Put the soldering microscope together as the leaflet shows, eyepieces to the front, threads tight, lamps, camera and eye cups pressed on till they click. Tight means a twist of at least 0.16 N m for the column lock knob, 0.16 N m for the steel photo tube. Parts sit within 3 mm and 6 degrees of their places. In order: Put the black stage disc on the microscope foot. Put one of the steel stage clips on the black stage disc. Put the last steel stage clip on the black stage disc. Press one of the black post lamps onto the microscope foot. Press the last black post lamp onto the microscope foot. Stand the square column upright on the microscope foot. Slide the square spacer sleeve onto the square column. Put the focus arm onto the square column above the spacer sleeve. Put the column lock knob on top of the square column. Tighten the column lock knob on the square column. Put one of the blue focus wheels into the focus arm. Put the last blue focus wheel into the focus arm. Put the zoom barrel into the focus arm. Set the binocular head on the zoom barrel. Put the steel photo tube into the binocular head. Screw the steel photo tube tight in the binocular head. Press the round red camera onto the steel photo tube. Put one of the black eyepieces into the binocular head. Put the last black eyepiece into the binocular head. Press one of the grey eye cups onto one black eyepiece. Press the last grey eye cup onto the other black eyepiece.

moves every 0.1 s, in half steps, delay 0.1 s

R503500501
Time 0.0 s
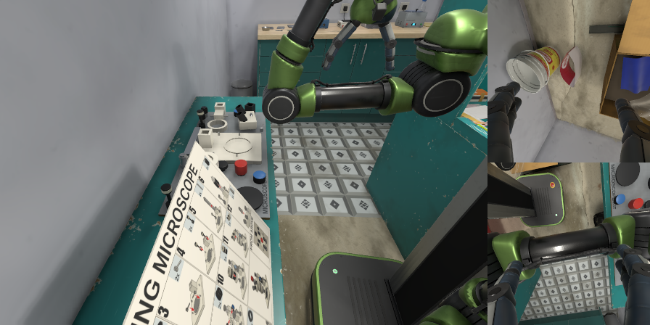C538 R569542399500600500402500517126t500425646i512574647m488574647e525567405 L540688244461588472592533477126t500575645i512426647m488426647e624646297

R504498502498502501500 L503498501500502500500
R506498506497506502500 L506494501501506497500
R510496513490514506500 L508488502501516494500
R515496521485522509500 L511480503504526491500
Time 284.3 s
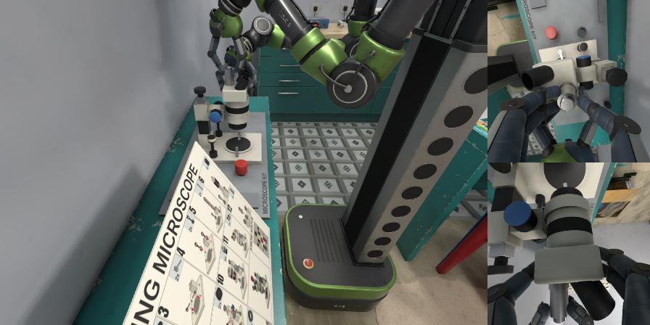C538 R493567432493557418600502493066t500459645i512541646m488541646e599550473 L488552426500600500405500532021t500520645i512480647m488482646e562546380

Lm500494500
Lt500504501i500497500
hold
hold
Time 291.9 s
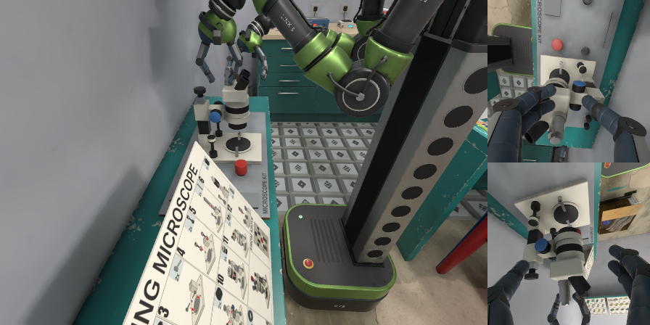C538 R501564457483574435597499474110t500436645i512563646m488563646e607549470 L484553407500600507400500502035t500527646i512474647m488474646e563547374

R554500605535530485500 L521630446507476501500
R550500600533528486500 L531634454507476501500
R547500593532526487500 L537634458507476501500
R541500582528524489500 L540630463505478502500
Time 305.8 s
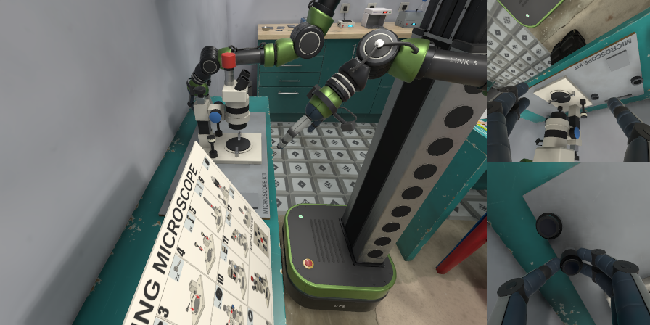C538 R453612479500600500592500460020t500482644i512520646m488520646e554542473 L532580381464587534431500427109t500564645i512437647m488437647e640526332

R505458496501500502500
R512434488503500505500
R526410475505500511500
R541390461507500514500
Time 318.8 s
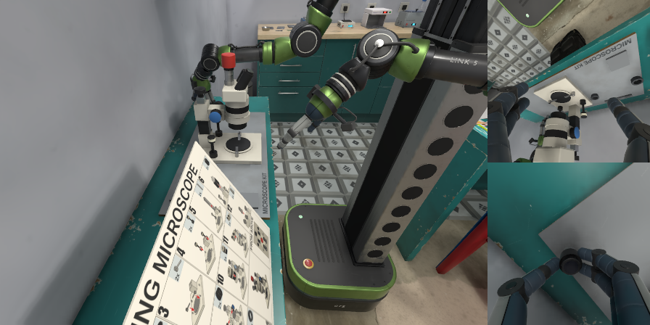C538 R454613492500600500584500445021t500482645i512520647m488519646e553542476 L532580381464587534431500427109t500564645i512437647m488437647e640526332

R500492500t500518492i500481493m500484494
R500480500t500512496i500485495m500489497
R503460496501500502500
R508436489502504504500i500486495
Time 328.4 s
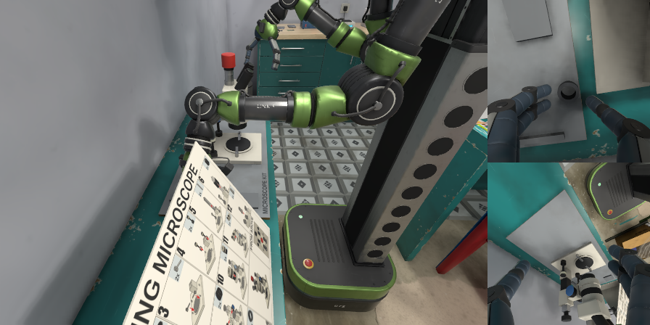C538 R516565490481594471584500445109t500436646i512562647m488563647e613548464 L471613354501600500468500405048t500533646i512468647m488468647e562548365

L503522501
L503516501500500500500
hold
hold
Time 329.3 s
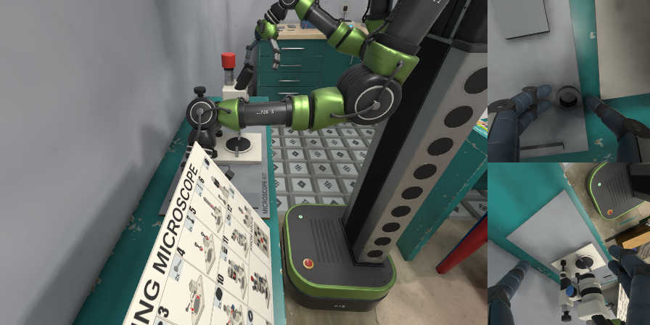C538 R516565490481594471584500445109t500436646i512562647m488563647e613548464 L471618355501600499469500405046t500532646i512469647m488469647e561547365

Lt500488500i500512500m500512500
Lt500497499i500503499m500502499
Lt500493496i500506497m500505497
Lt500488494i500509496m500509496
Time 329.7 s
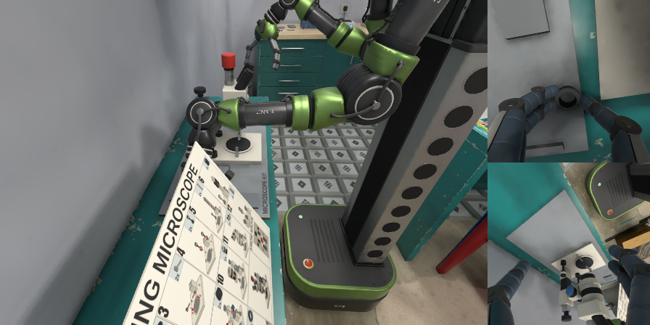C538 R516565490481594471584500445109t500436646i512562647m488563647e613548464 L471618355501600499469500405029t500523647i512478648m488477648e561547365

hold
L500498500t500488496i500510497m500510497
L500490500t500489497
L502476499
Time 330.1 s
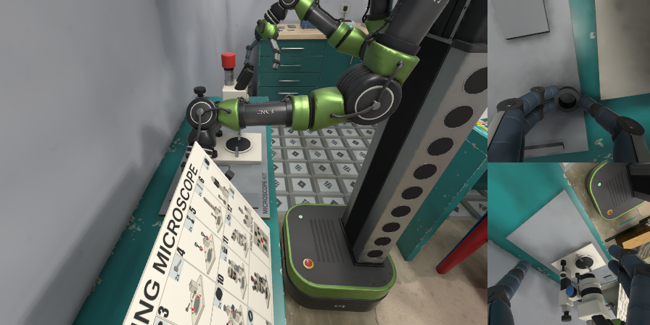C538 R516565490481594471584500445109t500436646i512562647m488563647e613548464 L471618354501600499469500405027t500522644i512478647m488477646e561547365

L505450506499502503500
L512426516496506506500
L522404532494510512500
L531392547492512515500
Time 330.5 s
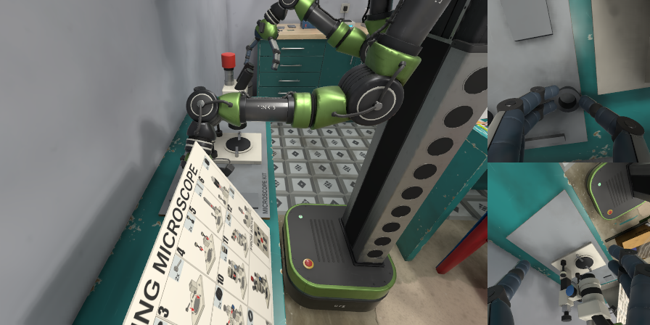C538 R516565490481594471584500445109t500436646i512562647m488563647e613548464 L471612355499600499468499405027t500522644i512479647m488477646e563548365

L540386561493516517500
L546382569493516519500
L548384572493518519500
L548384572493518519500
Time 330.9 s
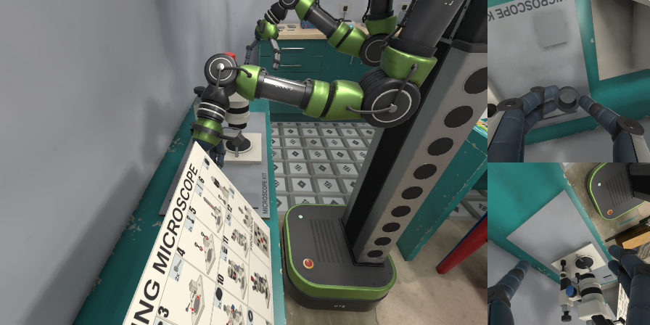C538 R516565490481594471584500445109t500436646i512562647m488563647e613548464 L476594364490599495461492408027t500522644i512479646m488477646e573550366

L548386572493518519500
L551386573495518518500
L551388575495518518500
L554388576496518520500
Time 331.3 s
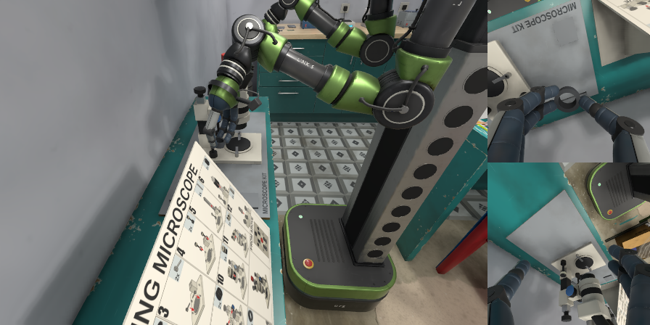C538 R516565490481594471584500445109t500436646i512562647m488563647e613548465 L483576375479598493454484413027t500522644i512479646m488477646e580550365

L557390577496520520500
L557392577496520520500
L558398581497522521500
L560406584497522521500
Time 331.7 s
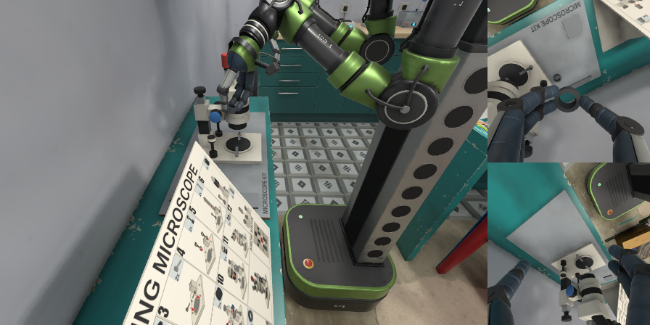C538 R516565490481594471584500445109t500436646i512562647m488563647e613548465 L491559387468594493447476419027t500522644i512479646m488477646e583550364

L560418589497524521500
L559432591499522521500
L554452590500522518500
L547472584501520515500
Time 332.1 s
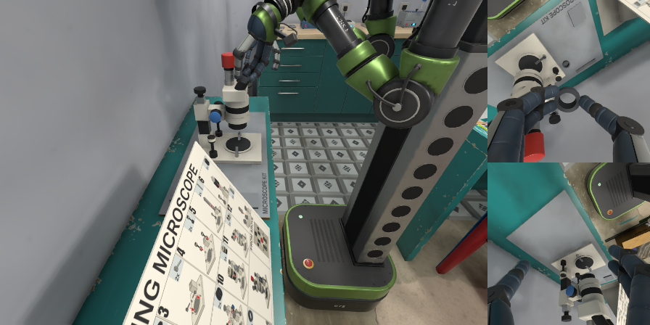C538 R516565490481594471584500445109t500436646i512562647m488563647e613548465 L500545401456590496441467426027t500522644i512479646m488477646e583550365

L537490573502518510500
L528500560503514505500
L520506542502510504500
L513506527
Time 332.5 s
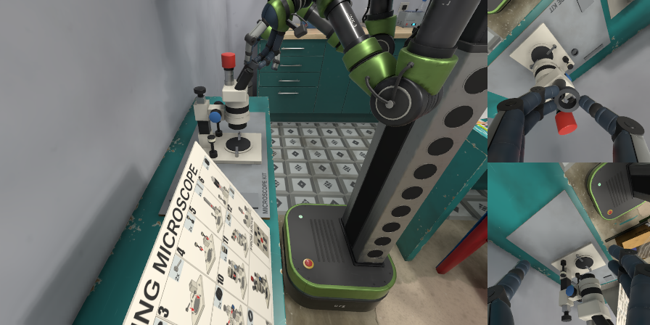C538 R516565490481594471584500445109t500436646i512562647m488563647e613548465 L506542413450586501436463432027t500522644i512479646m488477646e583550366

L509504514501504502500
L505502506
L503500501502502499500
L502500499
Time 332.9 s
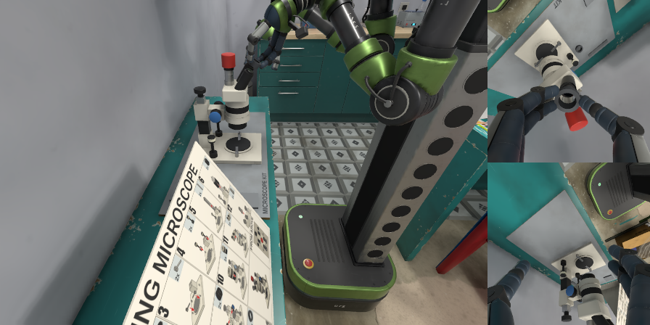C538 R516565490481594471584500445109t500436646i512562647m488563647e613548465 L508543417449586502435463434027t500522644i512479646m488477646e583550366

hold
hold
L497504499502500499500
L494508496504502498500
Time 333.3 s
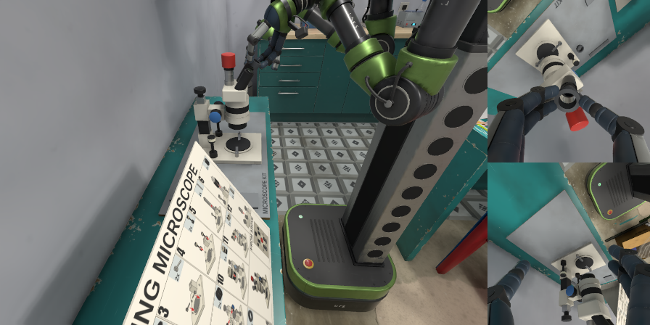C538 R516565490481594471584500445109t500436646i512562647m488563647e613548465 L508543417449586503434464434027t500522644i512479646m488477646e583550366

L491512495503502496500
L491512495503502496500
L489514496
L490514498
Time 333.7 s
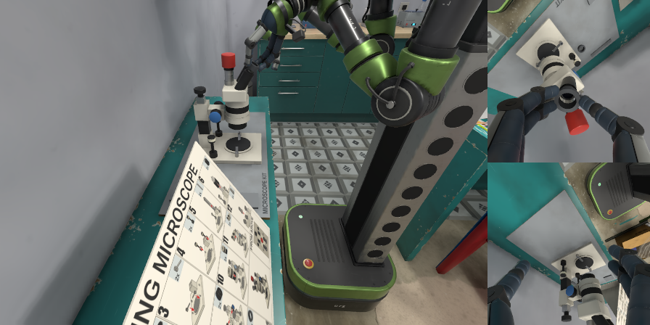C538 R516565490481594471584500445109t500436646i512562647m488563647e613548465 L506545417451587505433466434027t500522644i512479646m488477646e584550365

L493512499
L496510500
L496510500
L496510500
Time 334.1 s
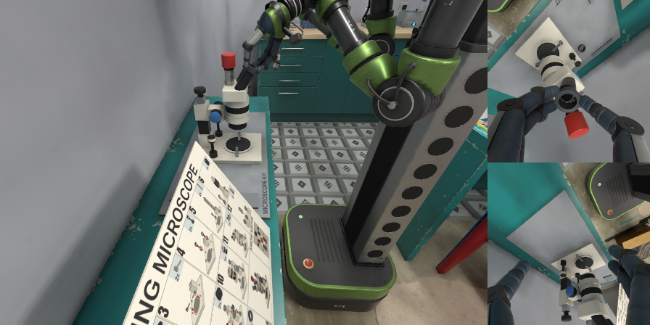C538 R516565490481594471584500445109t500436646i512562647m488563647e613548465 L505546417451587505433466434027t500523645i512479646m488478646e584550365

hold
hold
hold
hold
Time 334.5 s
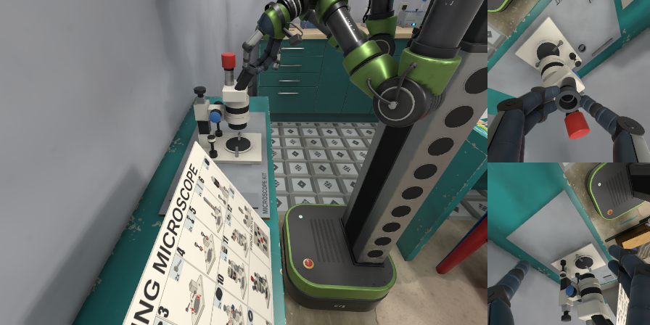C538 R516565490481594471584500445109t500436646i512562647m488563647e613548465 L505546417451587505433466434027t500523645i512480645m488478646e584550365

L499502498
L501498497
L504492498
L506488499
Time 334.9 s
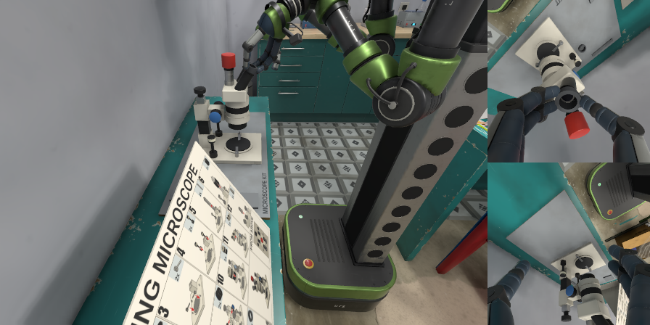C538 R516565490481594471584500445109t500436646i512562647m488563647e613548465 L505546416451587505433467434027t500523645i512480646m488478646e584550365

L508488498
L510488498
hold
hold
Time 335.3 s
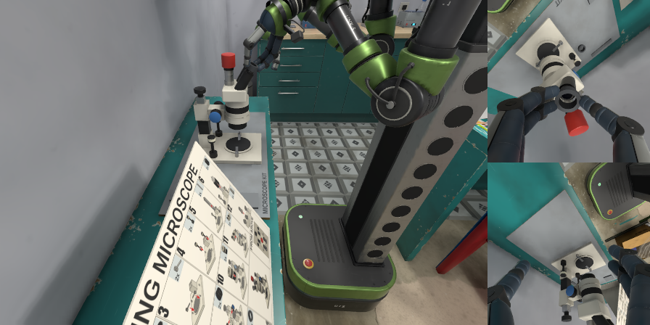C538 R516565490481594471584500445109t500436646i512562647m488563647e613548465 L506545416451587505433466434027t500523645i512479646m488478646e584550365

hold
hold
L503502501501500506500
L503508501502500513500
L502512499502500513500
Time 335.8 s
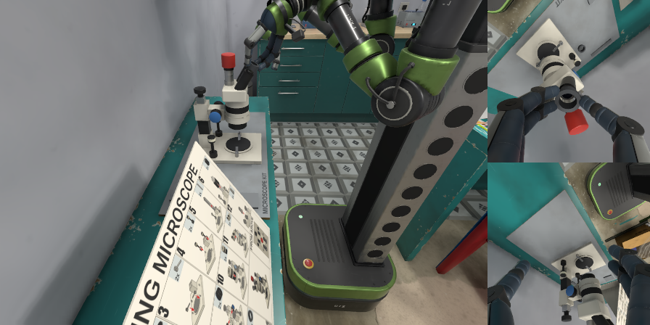C538 R516565490481594471584500445109t500436646i512562647m488563647e613548465 L506544416451587505433466434027t500523645i512479646m488478646e584550365

L499514498
L496512500
L496510500
L496508500
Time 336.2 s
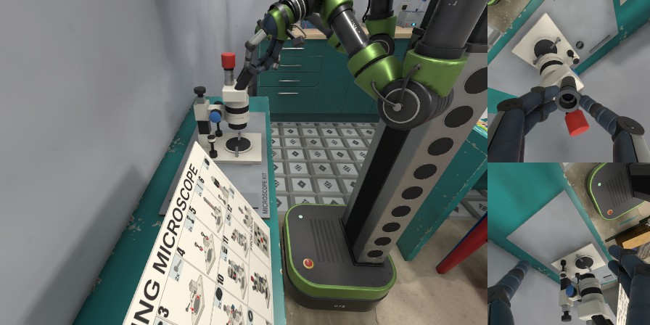C538 R516565490481594471584500445109t500436646i512562647m488563647e613548465 L506546417446584506435463434027t500523645i512479646m488478646e586550362

L497506499
L499504498
hold
hold
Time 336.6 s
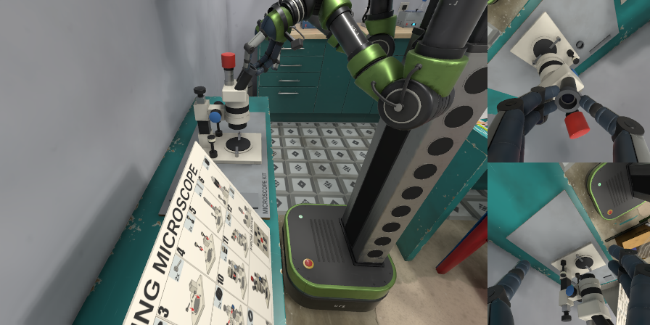C538 R516565490481594471584500445109t500436646i512562647m488563647e613548465 L505547417446584506435463434027t500523645i512479646m488478646e586550362

L500502500
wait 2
Lt500494499i500504499m500505499
L502500499t500499500i500501500m500501500
Lt500501500i500498500m500498500
L502498499t500503500i500497500m500497500
L506492499t500504500i500496500m500496500
L510484498t500508500i500491500m500493500
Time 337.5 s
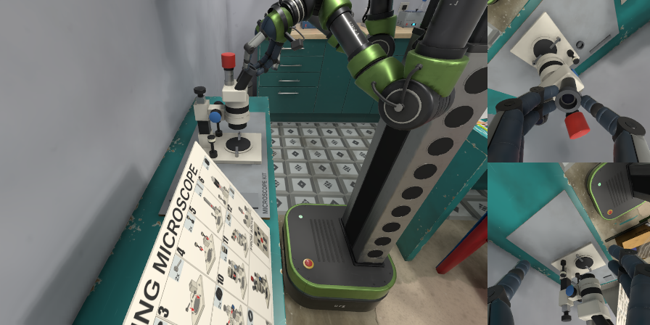C538 R516565490481594471584500445109t500436646i512562647m488563647e613548465 L505547417446584506435463434031t500525645i512478646m488476646e586550362

L516476497498504496500
L520472495495508489500i500494500m500495500
L523480487489516481500
L521490479483522475500
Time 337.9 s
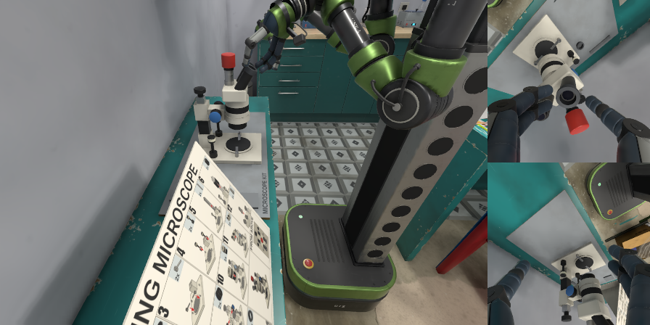C538 R516565490481594471584500445109t500436646i512562647m488563647e613548465 L507545416448585506433463435046t500532645i512469646m488469646e585550363

L516508468481526469500
L508524461479526466500
L496544453478528464500
L483562450481530465500
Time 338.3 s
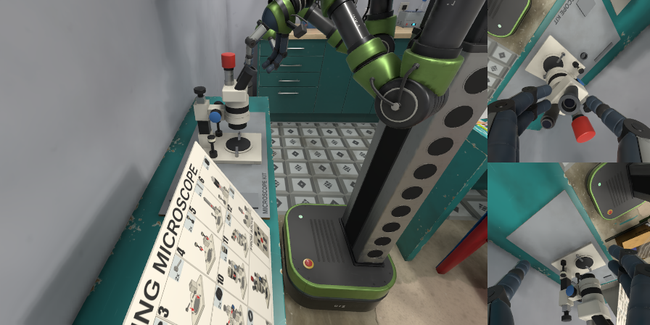C538 R516565490481594471584500445109t500436646i512562647m488563647e613548465 L510545412462593503421469448047t500533645i512468646m488468646e585550364

L462582449484532466500
L446598452489532468500
L430606460493530472500
L420610467499528479500
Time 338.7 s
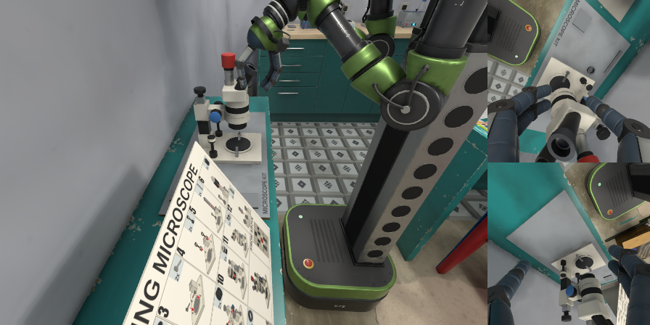C538 R516565490481594471584500445109t500436646i512562647m488563647e613548465 L505557405481598498408482465047t500533645i512468646m488468646e586550362

L415612474501528484500
L412612478503526488500
R502500499 L409612481503526492500
L410610483504524494500
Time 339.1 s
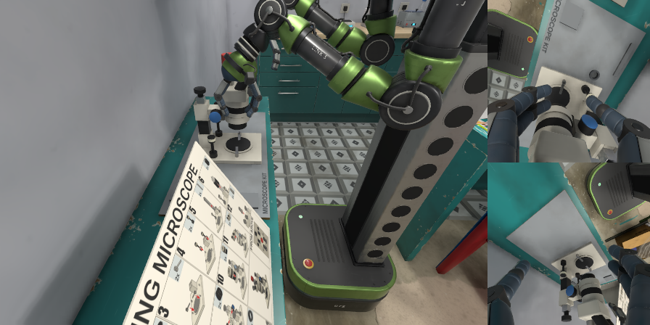C538 R516565490481594471584500445109t500436646i512562647m488563647e613548465 L492575400493600499402493480047t500533645i512468646m488468646e584550364

L413608486503524496500
L421604487501524497500
L429596490499522498500
L438586492499520498500
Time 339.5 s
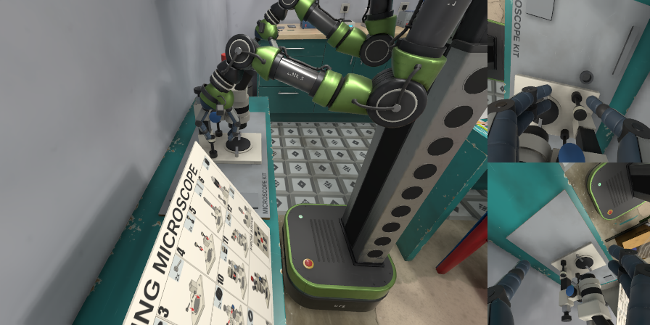C538 R516565490481594471584500445109t500436646i512562647m488563647e613548465 L478592398498600501400498493047t500533645i512468646m488468646e577550367

L451574495499516498500
L461560497499514498500
L473542499499510498500
L482528500
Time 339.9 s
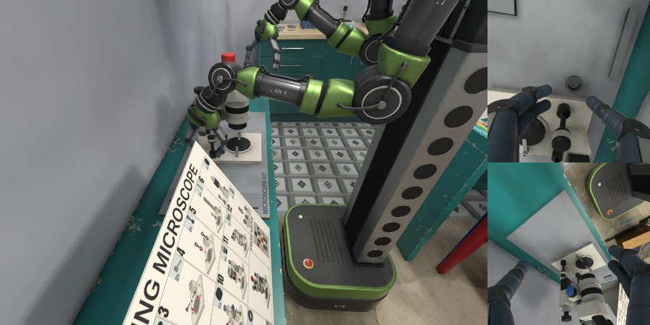C538 R516565490481594471584500445109t500436646i512562647m488563647e613548464 L469605397500600501400500503047t500533645i512468646m488468646e569549369

L492516502500504500500
hold
hold
L502500499
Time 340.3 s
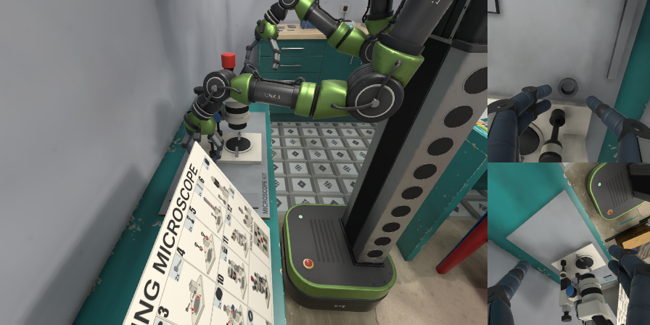C538 R516565490481594471584500445109t500436646i512562647m488563647e613548464 L467609397500600500400500506047t500533645i512468646m488468646e567549369

hold
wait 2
L502508499
L501518497
L501530497
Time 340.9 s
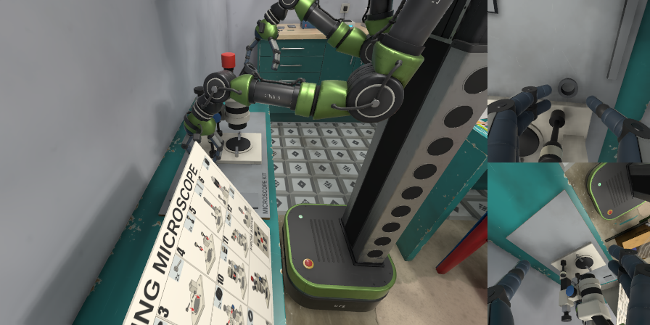C538 R516565490481594471584500445109t500436646i512562647m488563647e613548464 L467609397500600500400500506047t500533645i512468646m488468646e567549369

L501538497
L502538499
L502534499
L502524499
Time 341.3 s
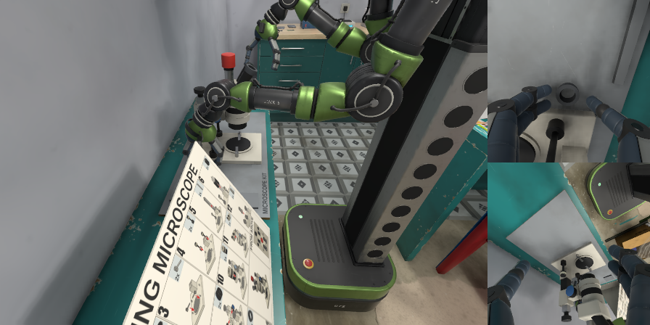C538 R516565490481594471584500445109t500436646i512562647m488563647e613548464 L467615397500600500400500506047t500533645i512468646m488468646e566548369

L500516500
hold
hold
hold
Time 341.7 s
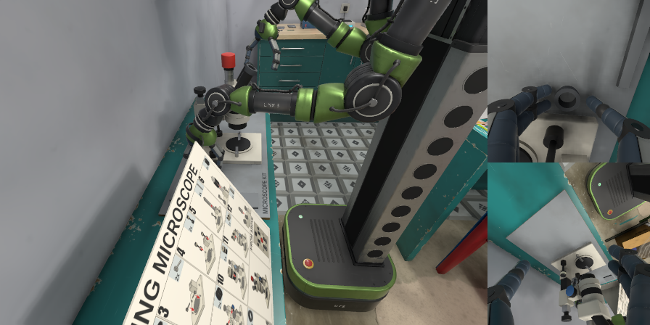C538 R516565490481594471584500445109t500436646i512562647m488563647e613548464 L467618397500600500400500506047t500533645i512468646m488468646e566548369

hold
Lt500492500i500508500m500508500
Lt500488500i500512500m500511500
Lt500489500i500512500m500511500
Lt500490500i500510500m500511500
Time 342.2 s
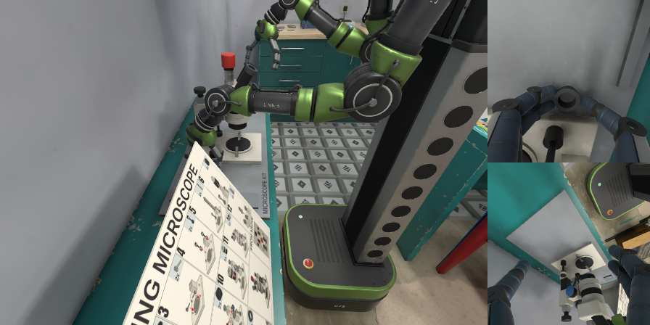C538 R516565490481594471584500445109t500436646i512562647m488563647e613548464 L467618397500600500400500506031t500525645i512476646m488476646e566548369

Lt500498499i500501499m500501499
Lt500493497i500504498m500504498
Lt500488495i500508497m500507497
Lt500489496
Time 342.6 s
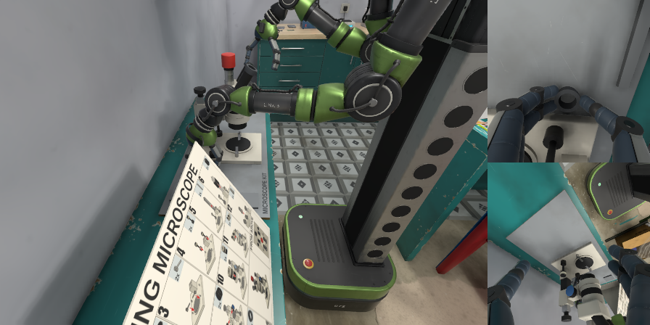C538 R516565490481594471584500445109t500436646i512562647m488563647e613548464 L467618397500600500400500506028t500522645i512478646m488477646e566548369

L502492499t500489496i500510497m500510497
L502482499t500489497
L504460500499498503500
L507432501499496503500
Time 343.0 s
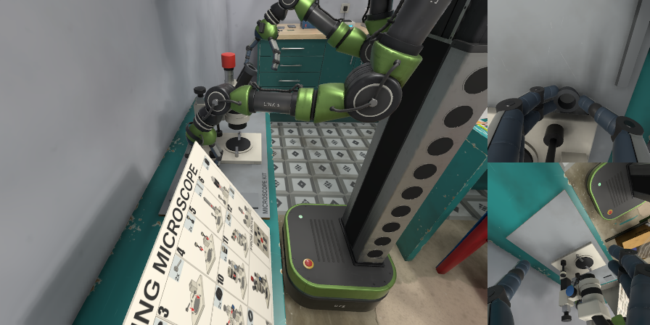C538 R516565490481594471584500445109t500436646i512562647m488563647e613548464 L467617397500600500400500506026t500521644i512478646m488477646e566548369

L513404505500492504500
L520380508499486507500
L528364511500484509500
L534356515498482510500
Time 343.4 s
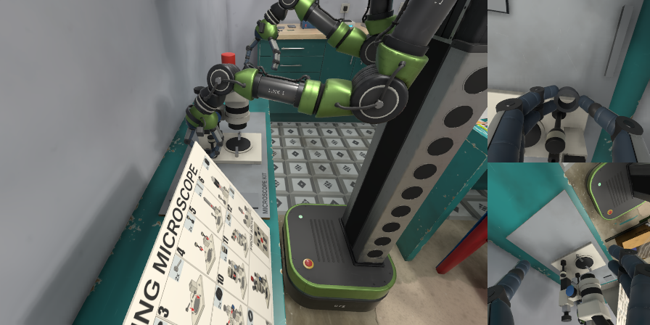C538 R516565490481594471584500445109t500436646i512562647m488563647e613548464 L469602397497600500400497501026t500521645i512478646m488477646e569549369

L538356515498482510500
L541356516497480512500
L541356516498480514500
L542358518499480516500
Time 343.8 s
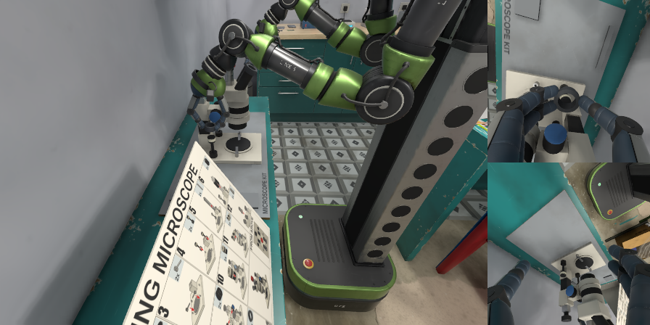C538 R516565490481594471584500445109t500436646i512562647m488563647e613548464 L474579400490600498401490491026t500521645i512478646m488477646e572549369

L545358521499480516500
L545360525500478518500
L550364530501478521500
L557368535503478525500
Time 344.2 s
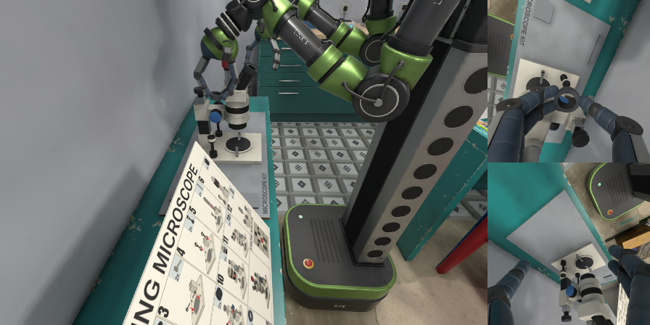C538 R516565490481594471584500445109t500436646i512562647m488563647e613548465 L480557403481598496404480480026t500521645i512478646m488477646e572549370

L569382547505478529500
L583398562507476530500
L590428577512478530500
L592462587515482526500
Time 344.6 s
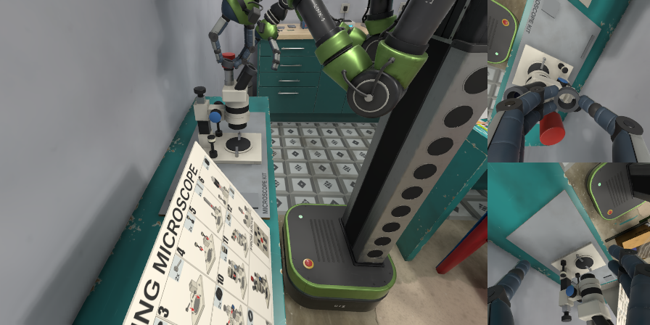C538 R516565490481594471584500445109t500436646i512562647m488563647e613548465 L491539411466594496411467468026t500521645i512478646m488477646e572549374

L583496587516488524500
L572520581514492520500
L558534570512496516500
L545536556510498513500
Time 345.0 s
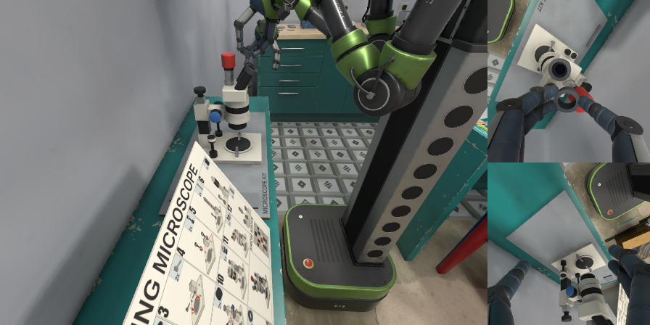C538 R516565490481594471584500445109t500436646i512562647m488563647e613548465 L503537425454589500419458459026t500521645i512478646m488477646e577549375

L533532542507498510500
L523522529506498508500
L513514518
hold
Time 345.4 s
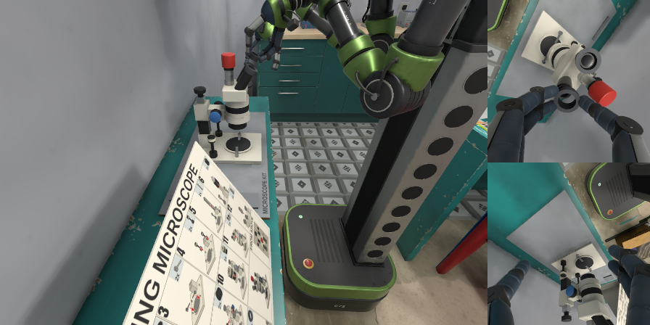C538 R516565490481594471584500445109t500436646i512562647m488563647e613548465 L508542431449586503422455456026t500521645i512478646m488477646e580550373

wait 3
L504500498
hold
L502504499502502499500
L497508499
